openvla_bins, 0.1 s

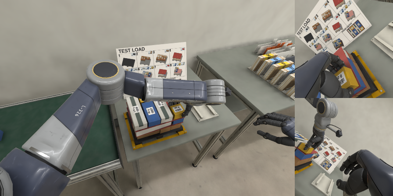R 405 108 498, -37 4 93, -36 -93 -10, 21, tips 15 28 124, 21 65 126, 4 64 125, -13 65 122, -27 67 110. L 148 50 629, -11 71 70, 29 70 -66, 49, tips 16 -13 124, 21 -77 126, 4 -77 125, -13 -77 121, -27 -73 109. Base. Camera 642, 0 -69 -73

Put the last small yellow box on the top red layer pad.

128 128 128 128 128 128 57 128 128 128 128 128 128 128 128 128 128 128 128 128 128 128 128 128 128 128 128 128 91 128 128 128 128 128 128 128 128 128 128 128 128 128 128 128 128 128 128
